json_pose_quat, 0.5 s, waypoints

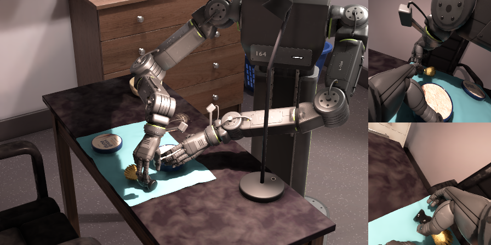R 538 -309 60, -3 5 -100, 96 -29 -4, 51, tips 13 7 105, 20 71 105, 5 71 105, -8 34 56, -18 33 50. L 403 -280 73, -28 -81 -52, -95 32 0, 81, tips 13 31 89, 18 -110 90, 3 -111 91, -11 -111 88, -26 -103 72. Camera 1942 194 1104, -83 -24 -51, -27 96 -1
{"right": {"position": [0.538, -0.309, 0.060], "rotation": [0.029, -0.803, -0.595, -0.002], "gripper": 0.051, "thumb": [0.013, 0.007, 0.105], "index": [0.020, 0.071, 0.105], "middle": [0.005, 0.071, 0.105], "ring": [-0.008, 0.034, 0.056], "little": [-0.018, 0.033, 0.050]}, "left": {"position": [0.403, -0.280, 0.073], "rotation": [0.400, 0.508, -0.708, 0.285], "gripper": 0.081, "thumb": [0.013, 0.031, 0.089], "index": [0.018, -0.110, 0.090], "middle": [0.003, -0.111, 0.091], "ring": [-0.011, -0.111, 0.088], "little": [-0.026, -0.103, 0.072]}}

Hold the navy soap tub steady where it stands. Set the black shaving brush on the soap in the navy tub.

{"right": {"position": [0.538, -0.311, 0.025], "rotation": [0.030, -0.806, -0.592, -0.002], "gripper": 0.046, "thumb": [0.012, 0.010, 0.104], "index": [0.020, 0.069, 0.105], "middle": [0.005, 0.069, 0.105], "ring": [-0.008, 0.034, 0.055], "little": [-0.018, 0.033, 0.049]}, "left": {"position": [0.399, -0.294, 0.035], "rotation": [0.399, 0.508, -0.708, 0.286], "index": [0.018, -0.111, 0.090], "little": [-0.026, -0.105, 0.070]}}
